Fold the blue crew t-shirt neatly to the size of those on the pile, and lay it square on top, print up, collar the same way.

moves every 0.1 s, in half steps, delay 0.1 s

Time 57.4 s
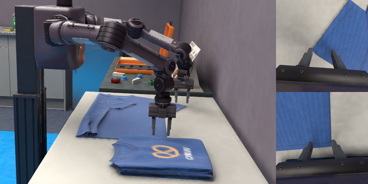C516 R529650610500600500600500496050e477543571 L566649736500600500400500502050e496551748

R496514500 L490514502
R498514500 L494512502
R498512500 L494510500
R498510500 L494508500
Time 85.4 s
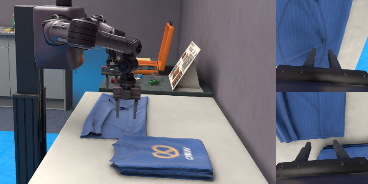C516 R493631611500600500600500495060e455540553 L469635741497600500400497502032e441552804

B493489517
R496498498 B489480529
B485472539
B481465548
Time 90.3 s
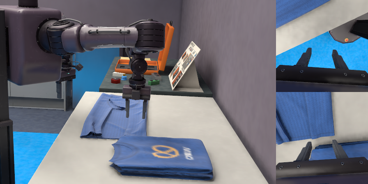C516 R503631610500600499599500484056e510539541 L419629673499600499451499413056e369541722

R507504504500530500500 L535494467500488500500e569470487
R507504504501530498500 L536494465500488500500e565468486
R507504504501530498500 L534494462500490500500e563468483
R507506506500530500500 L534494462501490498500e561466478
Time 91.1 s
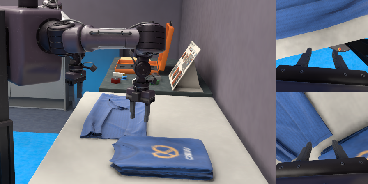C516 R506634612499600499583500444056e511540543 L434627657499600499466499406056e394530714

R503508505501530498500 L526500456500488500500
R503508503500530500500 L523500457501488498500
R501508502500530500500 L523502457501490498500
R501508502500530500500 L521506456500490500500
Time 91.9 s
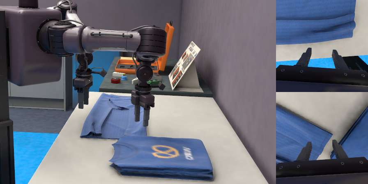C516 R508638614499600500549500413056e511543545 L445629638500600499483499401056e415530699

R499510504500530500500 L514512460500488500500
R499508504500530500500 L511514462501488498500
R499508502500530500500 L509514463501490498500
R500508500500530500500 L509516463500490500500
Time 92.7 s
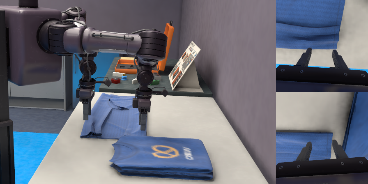C516 R509643616499600500505500400056e512546547 L451636621501600500499500400056e428537685

R498504501501512498500 L502522480500500500500e512526481
R498504501500504500500 L503520484
R498504501 L500520487
R499502502 L498518491
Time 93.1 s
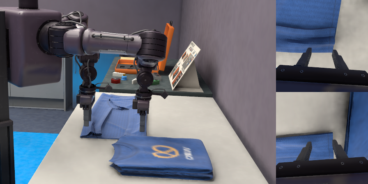C516 R510644616500600500496500400056e512547547 L452641617500600500499500400056e430542681

L497512495
R498500499
hold
hold
hold
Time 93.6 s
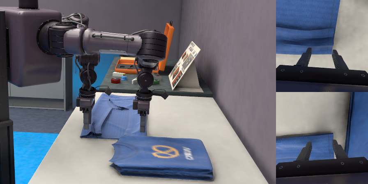C516 R510645616500600500496500400056e512547548 L452644616501600500499500400056e431543679

hold
R496498501
hold
hold
R498498501
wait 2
R494506498 L496506501
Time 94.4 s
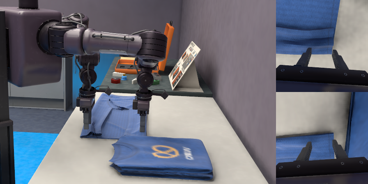C516 R510645616500600500496500400056e512547548 L452644616501600500499500400056e431543679

R492512498 L494514500
R492516498 L492518498
R494518498 L494518498
R496518499 L496518501
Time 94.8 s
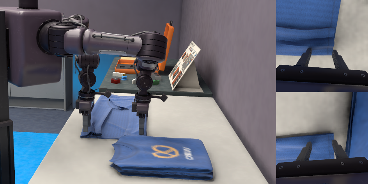C516 R509648616500600500496500400056e512548548 L451647616501600500499500400056e432545679

R496518499e500506506 L496518501e499524502
R498516501e502502509 L498516501e497530503
R498514501 L498514501e497524503
R498510499 L496512499e498520501
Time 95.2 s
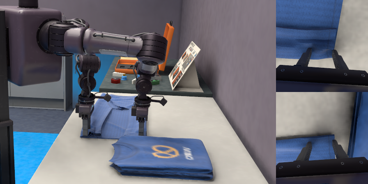C516 R509652616500600500496500400056e512549549 L451651616501600500499500400056e431550679

R498508499 L496508499e501508496
L498504499e501504498
hold
hold
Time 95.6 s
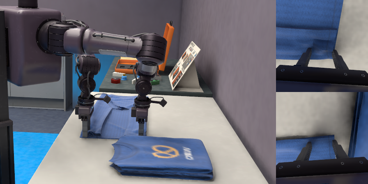C516 R509653616500600500496500400056e512550550 L451652616501600500499500400056e431552679

hold
hold
R498504499500500500497 L498502499500500500497
hold
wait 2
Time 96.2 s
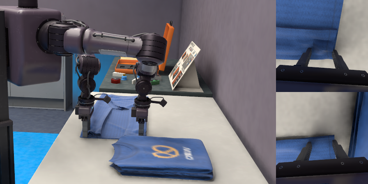C516 R509653616500600500497500400056e512550550 L451652616501600501499501400056e431552679

R498506499500500500497 L498502499498500501497
hold
R496504499500500500497 L496502499498500499497
hold
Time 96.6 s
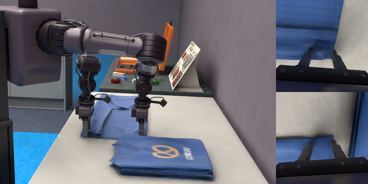C516 R509653616500600500497500400050e512550550 L451652616500600500499500400051e431552679

R498504499500500500497 L498502499500500500497
hold
R496504499500500500497 L496502499498500501497
hold
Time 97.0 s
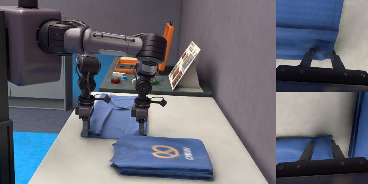C516 R509653616500600500497500400043e512550550 L451652616501600500499500400042e431552679

R498506499500500500497 L496502499500500500497
L496502499500500500500
R497504497500500500497 L498502499498500499497
hold
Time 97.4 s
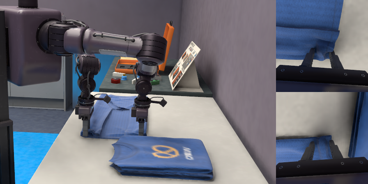C516 R509653616500600500497500400040e512550550 L451652616501600500499500400040e431552679

R498506499500502500497 L498502499499500502497
hold
R499504498500500500497 L497502497498500499497
hold
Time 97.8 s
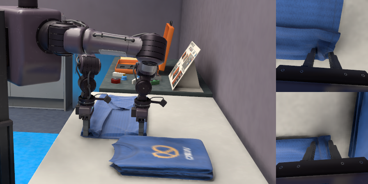C516 R509653616500600500496500400032e512550550 L451652616500600500499500400032e431552679

R498506499500500500497 L498502499500500500497
hold
R496504499500500500497 L496502499500500500497
hold
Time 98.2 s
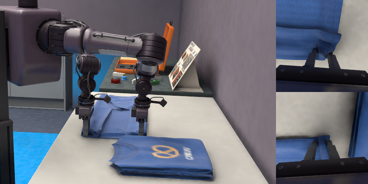C516 R509653616500600500497500400030e512550550 L451652616501600500499500400029e431552679

R498506499500500500497 L498502499498502501497
hold
R497504497500500500497 L496502499500500500497
hold
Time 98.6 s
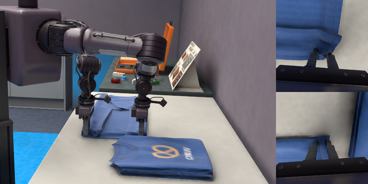C516 R509653616500600500497500400025e512550550 L451652616500600500498500400024e431552679

R499506498500500500497 L498502499498500499497
hold
R496504499500502500497 L496502499500500500497
hold
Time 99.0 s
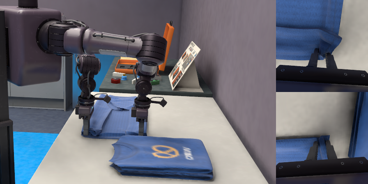C516 R509653616500600500497500400021e512550550 L451652616501600500499500400019e431552679

R499506498500500500497 L498502499499500502497
hold
R499504498500500500497 L496502499498500499497
hold
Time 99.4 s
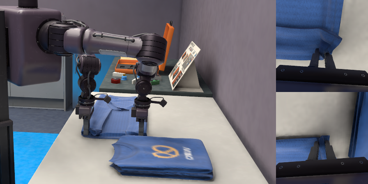C516 R509653616500600501497501400015e512550549 L451652616500600500499500400012e431552679

R498504499498500499497 L498502499500500500497
hold
R499504498500500500497 L498502499500500500497
hold
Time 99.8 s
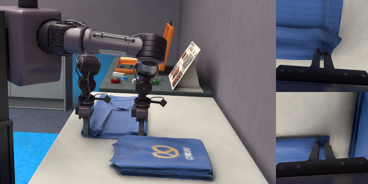C516 R509653616500600500497500400013e512550550 L451652616501600500499500400009e431552679

hold
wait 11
R497504497500502500494
R497504497500502500494
R499506498498500499494
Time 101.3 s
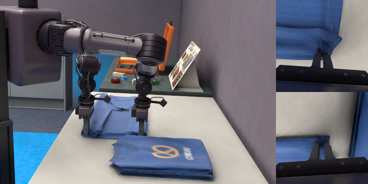C516 R509653616500600501496501400012e512550549 L451652616501600500499500400006e431552679

R499506498498500499495
R497504497
hold
hold
L496502499
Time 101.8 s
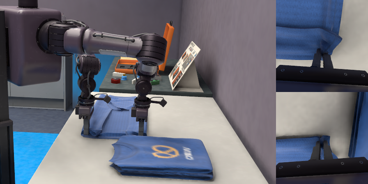C516 R509653616500600500497500400008e512550550 L451652616501600500499500400006e431552679

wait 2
R498498499 L498496499
R498490499 L498488501
R497480503 L498480506
R498474508 L498474508500500500490
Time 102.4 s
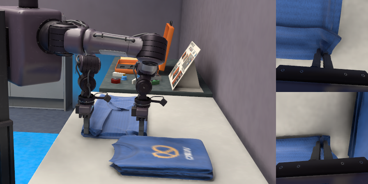C516 R509652616500600500496500400008e512550550 L451651616501600500499500400006e431552680

R497470510 L497470510
R498466512 L497466512
R499460516 L498462514
R499458518 L499458516e488470519
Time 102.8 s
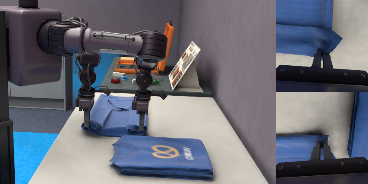C516 R509645619500600500496500400008e512547550 L451644619501600500499500400005e430548682

R498452522e503472518 L498456522e487464523
R496450526e501458525 L498452527e485450523
R500450529e500450534 L498450529498500501500e479442521
R500450529498500499500e497448537 L499450531e476452526
